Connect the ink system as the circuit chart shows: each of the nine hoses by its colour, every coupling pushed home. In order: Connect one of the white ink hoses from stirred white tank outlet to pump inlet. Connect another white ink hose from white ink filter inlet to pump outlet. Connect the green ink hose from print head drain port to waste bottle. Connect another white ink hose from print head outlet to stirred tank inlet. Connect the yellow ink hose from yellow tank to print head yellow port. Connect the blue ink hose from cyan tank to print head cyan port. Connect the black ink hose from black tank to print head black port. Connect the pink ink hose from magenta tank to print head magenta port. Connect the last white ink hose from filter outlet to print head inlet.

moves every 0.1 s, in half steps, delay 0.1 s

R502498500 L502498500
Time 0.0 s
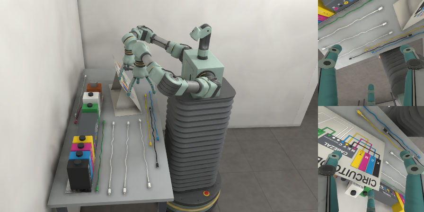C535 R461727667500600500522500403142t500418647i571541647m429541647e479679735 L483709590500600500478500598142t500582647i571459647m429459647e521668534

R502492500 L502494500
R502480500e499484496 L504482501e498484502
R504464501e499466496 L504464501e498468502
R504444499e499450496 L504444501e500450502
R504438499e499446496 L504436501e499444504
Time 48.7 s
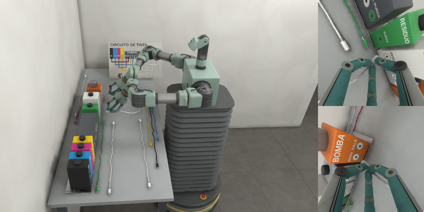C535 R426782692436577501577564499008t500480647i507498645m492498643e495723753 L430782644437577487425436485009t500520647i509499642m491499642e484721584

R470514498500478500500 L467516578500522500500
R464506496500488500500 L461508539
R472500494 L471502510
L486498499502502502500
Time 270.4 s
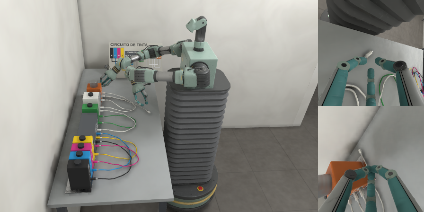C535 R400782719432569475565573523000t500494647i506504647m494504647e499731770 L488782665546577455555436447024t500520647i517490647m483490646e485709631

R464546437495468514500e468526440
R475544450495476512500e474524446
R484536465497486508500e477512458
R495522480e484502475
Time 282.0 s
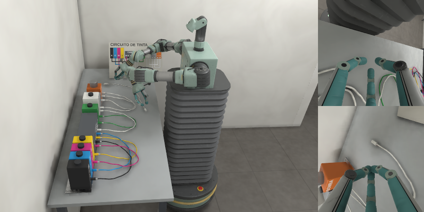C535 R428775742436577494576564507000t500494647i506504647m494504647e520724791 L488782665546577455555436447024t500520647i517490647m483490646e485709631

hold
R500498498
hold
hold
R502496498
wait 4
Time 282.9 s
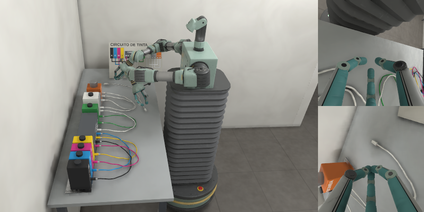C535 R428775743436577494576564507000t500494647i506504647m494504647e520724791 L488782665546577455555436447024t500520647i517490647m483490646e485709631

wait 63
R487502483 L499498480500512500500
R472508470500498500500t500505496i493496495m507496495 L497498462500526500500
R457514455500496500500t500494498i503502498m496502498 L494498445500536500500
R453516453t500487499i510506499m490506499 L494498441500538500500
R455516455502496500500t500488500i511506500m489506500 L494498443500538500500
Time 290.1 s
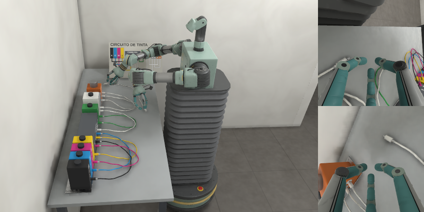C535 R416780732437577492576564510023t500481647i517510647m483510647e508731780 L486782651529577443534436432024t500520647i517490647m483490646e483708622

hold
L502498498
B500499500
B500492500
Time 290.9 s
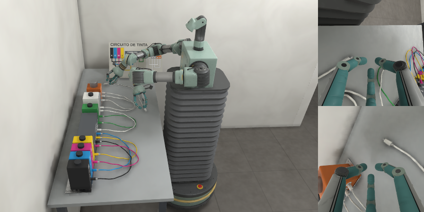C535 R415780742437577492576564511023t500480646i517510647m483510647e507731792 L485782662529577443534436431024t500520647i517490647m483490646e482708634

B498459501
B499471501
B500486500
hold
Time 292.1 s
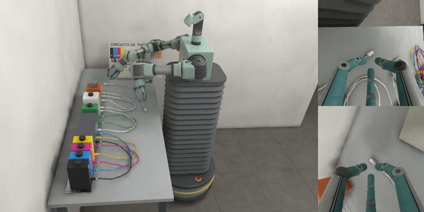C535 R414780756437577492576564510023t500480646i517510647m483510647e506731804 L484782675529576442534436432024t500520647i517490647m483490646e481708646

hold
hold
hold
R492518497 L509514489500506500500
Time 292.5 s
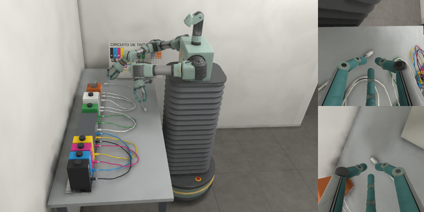C535 R414780755437577492576564510023t500480646i517510647m483510647e506731804 L484782675529577443534436432024t500520647i517490647m483490646e481708646

R482540493 L516532479500512500500
R477560488 L520548471500516500500
R477564490 L520554473500516500500
R484562493 L513554481
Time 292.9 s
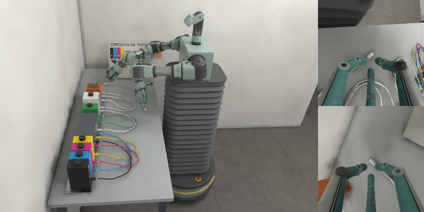C535 R411787754437577492576564510023t500480646i517510647m483510647e504735800 L486788672525576441530436430024t500520647i517490647m483490646e482713644

R492554497 L511552489500506500500
R500536498 L506536496
hold
R504512498500500500500 Li501496502
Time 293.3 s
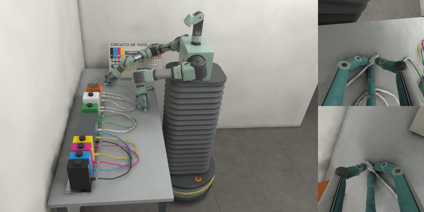C535 R409795754436577492576564510021t500480646i516507645m483506646e504738798 L487795670523576440527435429020t500520647i516494645m483494645e483719644

Ri501505501m500505501 Li502494502m499495502
Ri502506502m499506502 Li503493503m499494503
Ri502507502m499507502 L502506494500500500500i489502500m511501501
Ri502508503m499508503 Li482506491m517505493
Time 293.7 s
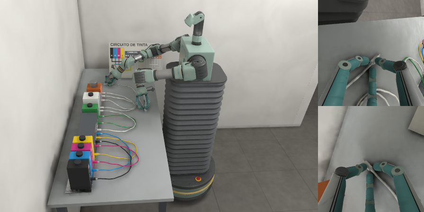C535 R409795754436576492576565510020t500480646i516506645m483505645e504738798 L487796671523577440527436428018t500519647i515496645m484496645e483719644

Ri502509503m499509503
R502508498i502510503m498510503 Li492502495m507500497
Ri502510503m498510503 Li491501496m507498498
Ri502510503m498510503 Li490501496
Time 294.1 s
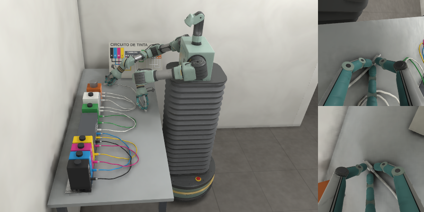C535 R409795754436576492575565510021t500480646i517507645m484507646e504738798 L487796670523576440527435429010t500520647i508498643m490499644e483719644

Ri502510503m498511503 Lm506497498
Ri503511503
Rm497511503
Ri503511503m497512503
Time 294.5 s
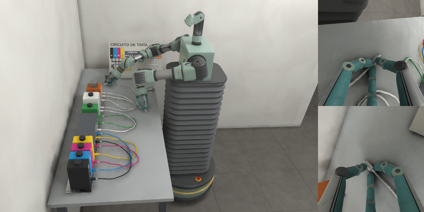C535 R409794754435576492575565510022t500480646i516509646m484509646e504738798 L488796670523576440527435429010t500520647i508498643m489499644e483719644

hold
Ri503511504m497512503
Ri503512504
Rm496512503
Ri492496500m508497500
Ri482490489m517491492
hold
Ri490495492m509497495
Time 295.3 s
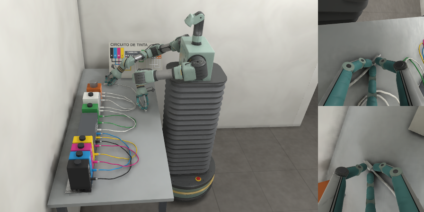C535 R409796754436577492576564510010t500480647i509502643m490502644e504739797 L488796670523576440527435429010t500520647i508498643m489499643e483719644

Ri490498495m505503499
Ri489498494m504504500
Rt500499500i489497493m503504500
Ri489496493m503504500
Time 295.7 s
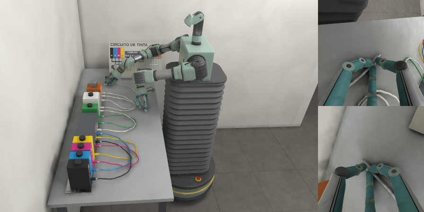C535 R409796754436576492576564510010t500480647i509501642m490501643e504739797 L487796670523576440527435429010t500520647i508498643m489499643e483719644

Rt500499501m502505501
Rt500499501i491496494m501505501
hold
hold
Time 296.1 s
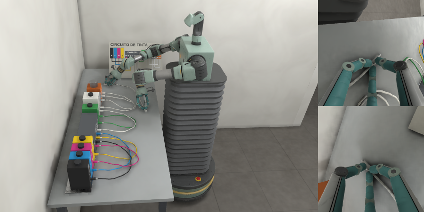C535 R409796754436576492576564510010t500478647i507499641m489501644e504739798 L487796670523576440527435429010t500520647i508498643m489499643e483719644

R506478494 L500478498
R515456489500502500500 L496456494500504500500e493472489
R532432470500510500500i492497494m505502499 L490434469502514500500
R552424450500520500500i491496494m509496496 L486426443502528500500i489503494m510500496
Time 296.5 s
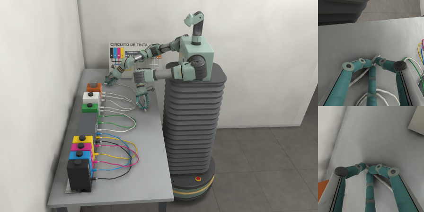C535 R410793753436577492576564510011t500478648i505499640m487505645e505737799 L487792670522576439526435428010t500519647i507497643m489497644e482715642

R565428429500526500500i491497493m511492494 L480428416500538500500i488504493m512502495
R570436419500530500500i491498494m512491493 L477436406500546500500i487505493m513503495
R564448414500528500500i492497493m508497496 L473448406498548500500i486505492
R556456416500524500500 L470458412498548500500i485505492e502480414
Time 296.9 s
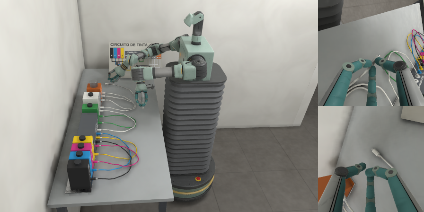C535 R420781742436577501577564498008t500478648i498493633m493502643e502738795 L483781656508577437509436424009t500520647i507498644m490498644e480705628

R489508515500494500500 L507508519500490500500e501510520
Rm503498498 Le501520548
hold
hold
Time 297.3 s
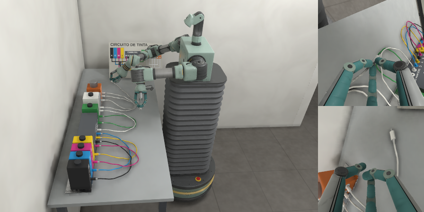C535 R421781741436577502577564497008t500478648i493491629m498501641e503738796 L482781656508577437509436423008t500520647i506499643m489499645e480706631

hold
hold
hold
R502496498
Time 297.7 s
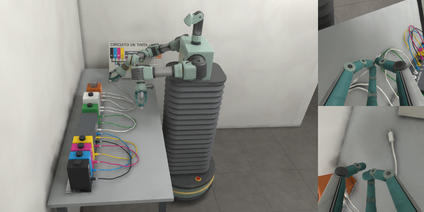C535 R420781742436577501577564498008t500478648i493491629m498501641e503738796 L483781657508577437510436424008t500520647i506499643m489499645e480706630

hold
hold
hold
hold
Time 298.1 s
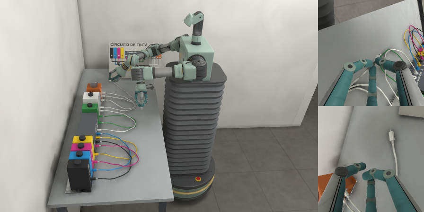C535 R420782743436577501577564498008t500478648i493491629m498501641e503738796 L483781657508577437510436424008t500520647i506499643m489499645e480706631

hold
R501490508500516500500t500502499i525517518m485508506
R502484522500532500500
R502478532500544500500t500502499i523516516
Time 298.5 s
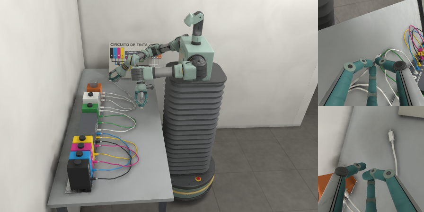C535 R420781744436577504576564495007t500479647i500496636m492506644e502738796 L483781657508577437510436424008t500520647i506499643m489499645e480706630

R502478532502548500500i510509505m494503501
R500478532502550500500
R500480532502550500500
R500484532500550500500
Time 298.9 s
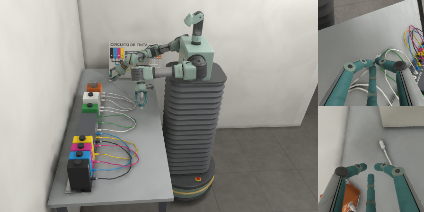C535 R420778751440577524571564471023t500480647i517509646m483510646e499739791 L483781657508577437510436424008t500520647i506499643m489499645e480706630

R500486534500548500500
R500492534500548500500
R500500532502546500500
R500518524502538500500
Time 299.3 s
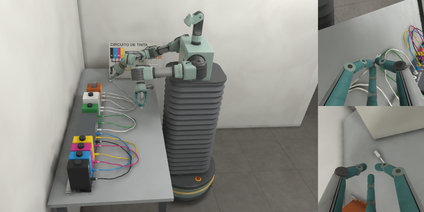C535 R420777757448577537562564454023t500480646i517510646m483510646e496740786 L483781657508577437510436424008t500520647i506499643m489499645e480706630

R501534516502526500500
R501532508500514500500
hold
hold
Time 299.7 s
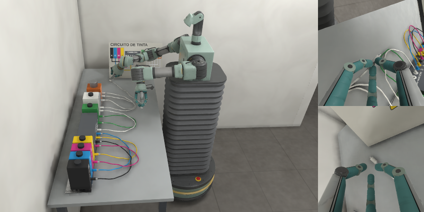C535 R419782760455577545554564446023t500480646i517510646m483510646e496743783 L483781657508577437510436424008t500520647i506499643m489499645e480706631

R504496498
hold
R502498498
R496514506
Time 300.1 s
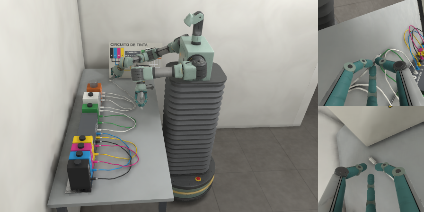C535 R420782760455577545554564446023t500480646i517510646m483510646e496743783 L483781657508577437510436424008t500520647i506499643m489499645e480706631

R489532511
R485548515
R485554513
R489552509
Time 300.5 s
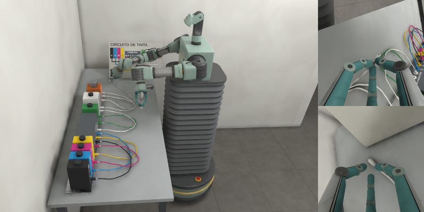C535 R417788762455577545554564445023t500480646i517510646m483510646e496744783 L483781657508577437510436424008t500520647i506499643m489499645e480706631

R496546506
R500530502
hold
Ri501502501
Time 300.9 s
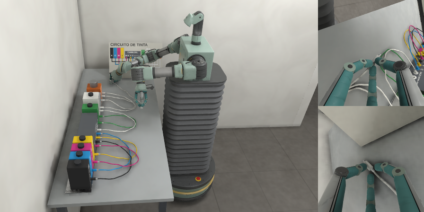C535 R416795763454577545554564446021t500480646i516507645m484507645e497745782 L483781657508577437510436424008t500520647i506499643m489499645e480706630

Ri501504502m499504502
Ri502505502m499505502
Ri490497500m510497500
Ri483493492m517493492
Ri484494493m516494493
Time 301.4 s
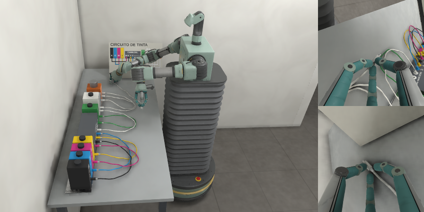C535 R416796763454577545554564446011t500480646i510503644m490503645e497745782 L483781657508577437510436424008t500520647i506499643m489499645e480706631

Ri492498496m508499496
Ri493501498
Ri494502498m507502498
Ri494502498
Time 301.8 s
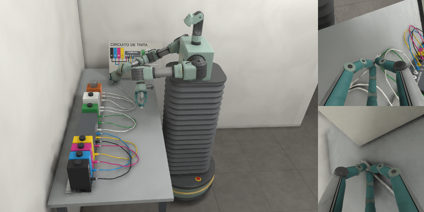C535 R416796763454577545554564446010t500480647i509502643m491502644e497745782 L483781657508577437510436424008t500520647i506499643m489499645e480706631

hold
hold
hold
R509478493 L502494498
R515456485500498500500 L502490498
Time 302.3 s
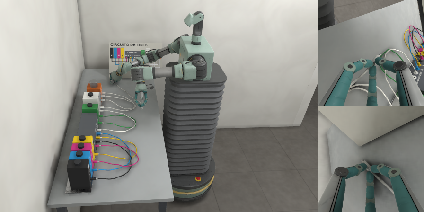C535 R416796763455577545554564446010t500480647i509503644m491503644e497745782 L483781657508577437510436424008t500520647i506499643m489499645e480706631

R527436460500492500500i492499496m509499496 L501486492500506500500
R541430437502488500500i489497495m510497495 L499482484500514500500
R555434412502484500500i488496494m512496494 L496480474500520500500
R561440400500482500500i487495494m512495494 L494478468500524500500
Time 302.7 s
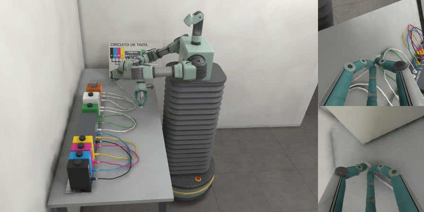C535 R422785754452577543557564449010t500480646i509503644m491503644e497745782 L482779655505577436505436423008t500520647i506499643m489499645e480704629

R562446390500478500500 L489480459500528500500
R558450388500476500500 L481482453500532500500
R548460391500476500500 L472484442498538502500e507506432
R537470398500478500500 L465486435498542502500e512510425
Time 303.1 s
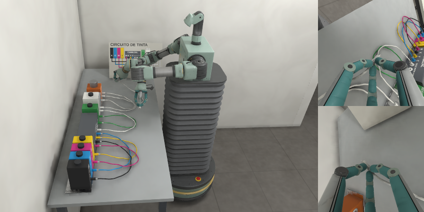C535 R430778738447577536563564456009t500480647i508501644m491501644e495749775 L479776649495577436493436423008t500520647i506499643m489499645e480702621

R529480404502478500500 L461490431500546500500e516510417
R523484409502478500500 L457492433500546500500e520512411
R520490413500478498500 L459494431500546500500e527516406
R518490417500480498500 L459494431500546500500e535526400
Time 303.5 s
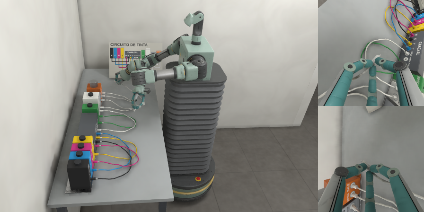C535 R435775720442577528569564466009t500480647i508501644m491501644e493751765 L470775636476577441471436429008t500520647i506500643m489499645e483704606

R516488417500480500500 L459492433500546500500e546538389
R516490417500478500500 L457494435500548502500e558556386
R514494419500478500500 L457496435500548502500
R510496419500478500500 L455496435500546502500
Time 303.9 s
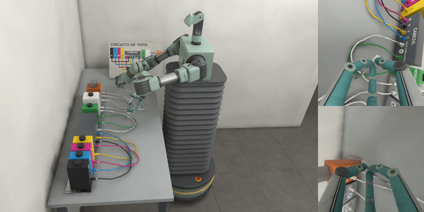C535 R437774707440577522572564474009t500480647i508501644m491501644e490752757 L463775626463577448454436438008t500520647i506500643m489499645e492711587

R506498418500478500500 L454498437500546502500
R500500420498476500500 L452502440500546502500
R496502419498476500500 L452504444498548502500e582542424
R492504421498476502500 L449504450498548502500e573524435
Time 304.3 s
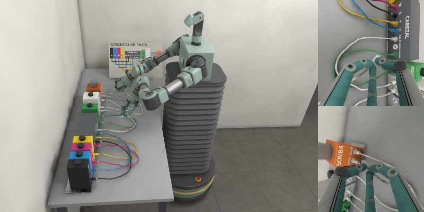C535 R437774691437577513576564485009t500480647i508501644m491501644e488750749 L453775614449577462438436454008t500520647i505500643m489499645e506721571

R486506421500476502500 L449504452500548500500
R484510423500474500500 L449506454500548500500
R479512424500474500500 L447508456502548502500
R477516426498474500500 L445514460502548502500
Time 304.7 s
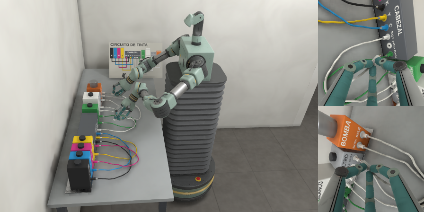C535 R434776678436577505577564495009t500480647i508501644m491501644e484747742 L445776607442577475429436471008t500520647i505500643m489499645e517721562

R464530437498474500500 L438530465502546502500
R453544452498478500500 L436544473500540502500
R446540474498484500500 L439542484500528500500
R451526488 L446526492
